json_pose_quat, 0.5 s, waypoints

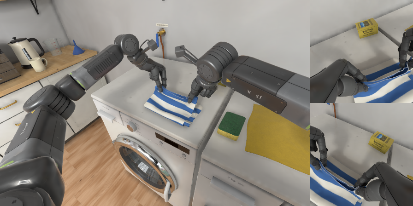R 565 230 74, -16 34 -93, 99 6 -15, 0, tips 14 40 125, 24 50 126, 8 52 126, -10 43 56, -22 42 51. L 571 368 75, -19 -34 -92, -98 7 17, 0, tips 16 -39 127, 25 -52 126, 9 -52 128, -10 -43 56, -22 -42 51. Head 36 32. Camera 149 57 425, 59 50 -63, 58 -81 -10
{"right": {"position": [0.565, 0.230, 0.074], "rotation": [0.179, -0.683, -0.705, -0.065], "gripper": 0.000, "thumb": [0.014, 0.040, 0.125], "index": [0.024, 0.050, 0.126], "middle": [0.008, 0.052, 0.126], "ring": [-0.010, 0.043, 0.056], "little": [-0.022, 0.042, 0.051]}, "left": {"position": [0.571, 0.368, 0.075], "rotation": [0.187, 0.680, -0.707, 0.058], "gripper": 0.000, "thumb": [0.016, -0.039, 0.127], "index": [0.025, -0.052, 0.126], "middle": [0.009, -0.052, 0.128], "ring": [-0.010, -0.043, 0.056], "little": [-0.022, -0.042, 0.051]}, "head": [0.634, 0.552]}

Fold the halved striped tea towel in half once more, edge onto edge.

{"right": {"position": [0.574, 0.230, 0.050], "rotation": [0.203, -0.687, -0.697, -0.028], "thumb": [0.017, 0.061, 0.117], "index": [0.021, 0.041, 0.122], "middle": [0.005, 0.041, 0.120], "little": [-0.021, 0.041, 0.052]}, "left": {"position": [0.593, 0.366, 0.054], "rotation": [0.212, 0.684, -0.698, 0.016], "thumb": [0.017, -0.065, 0.117], "index": [0.021, -0.040, 0.122], "middle": [0.005, -0.038, 0.120], "ring": [-0.010, -0.043, 0.055]}, "head": [0.632, 0.552]}
